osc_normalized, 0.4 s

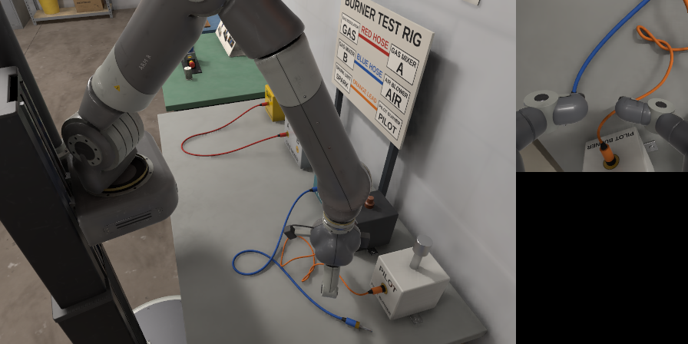R 406 -317 106, 0 0 -100, 61 79 0, 23, tips 0 -24 158, 30 125 157, 0 22 160, -30 125 157. Base. Camera 60 -673 804, 34 69 -64, 89 -46 -2

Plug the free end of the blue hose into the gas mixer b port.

[0.040, -0.326, -0.240, 0.041, -0.028, -0.166, 0.71, 0.000, 0.000, 0.000, 0.000, 0.000, 0.000, 0.000, 0.000, 0.000, 0.000, 0.000, 0.000, 0.000, 0.000, 0.000]
